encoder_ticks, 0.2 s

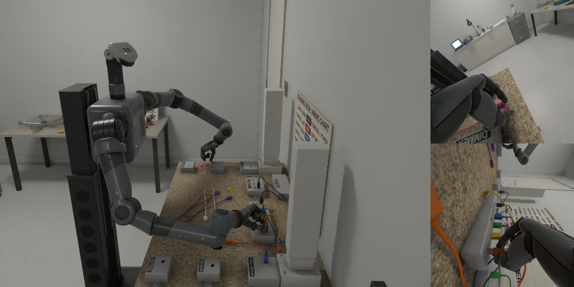R joints 8 22 2 72 -80 45 36, 653 -253 68, 85 5 -52, 11 96 27, 3, tips 17 32 124, 24 58 125, 6 45 63, -14 43 56. L joints 48 78 -78 69 -83 96 9, 397 482 36, -2 13 -99, 99 12 0, 9, tips 17 -29 123, 25 -64 125, 6 -44 75, -13 -40 66. Torso joints 647. Base. Camera 497 -1399 808, -3 94 -34, 100 3 0
2144,2301,2074,2863,1132,2564,2462,3,17,32,124,24,58,125,6,45,63,-14,43,56,2592,2933,1161,2835,1104,3139,2148,9,17,-29,123,25,-64,125,6,-44,75,-13,-40,66,647,0,0,2048

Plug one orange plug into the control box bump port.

2144,2301,2074,2864,1132,2563,2462,0,20,43,121,23,46,121,6,45,63,-13,42,56,2593,2933,1161,2835,1104,3139,2148,9,17,-29,123,26,-65,124,6,-44,74,-13,-40,66,647,0,0,2048
